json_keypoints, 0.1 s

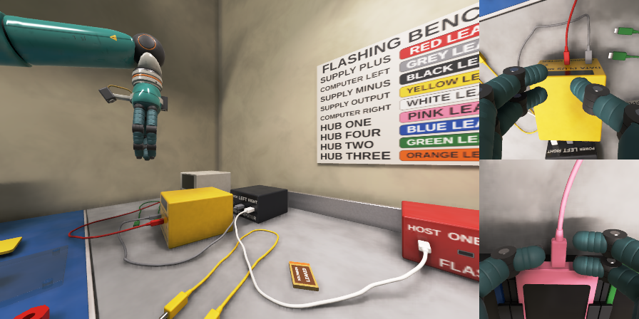R 502 -373 41, -1 3 -100, 7 100 3, 22, tips 0 -20 129, 12 19 130, -12 19 130. L 336 427 199, -5 -7 -100, 46 88 -9, 20, tips 0 19 145, 12 -18 146, -12 -18 146. Base. Head 36 0. Camera 171 53 183, 81 59 0, 59 -81 0
{"right": {"points": [503.7, -376.0, 161.2, 500.7, -393.6, 40.7, 503.8, -352.1, 41.8], "thumb": [0.0, -20.1, 129.4], "index": [11.5, 18.6, 130.5], "middle": [-11.5, 18.6, 130.4]}, "left": {"points": [341.7, 436.2, 319.0, 345.2, 445.0, 197.7, 326.7, 409.9, 201.2], "thumb": [0.0, 18.8, 145.2], "index": [11.5, -18.0, 146.2], "middle": [-11.5, -18.2, 146.4]}, "base": [0.0, 0.0, 0.000], "head": [0.629, 0.000]}

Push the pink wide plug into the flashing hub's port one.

{"right": {"points": [501.2, -374.2, 180.2, 498.3, -391.9, 59.7, 501.1, -350.1, 60.8], "thumb": [0.0, -20.9, 129.4], "index": [11.5, 18.7, 130.4], "middle": [-11.5, 18.8, 130.3]}, "left": {"points": [341.6, 436.2, 319.0, 345.1, 445.1, 197.7, 326.6, 409.9, 201.2], "thumb": [0.0, 19.6, 145.5], "index": [11.5, -17.8, 146.2], "middle": [-11.5, -18.3, 146.4]}, "head": [0.627, 0.000]}
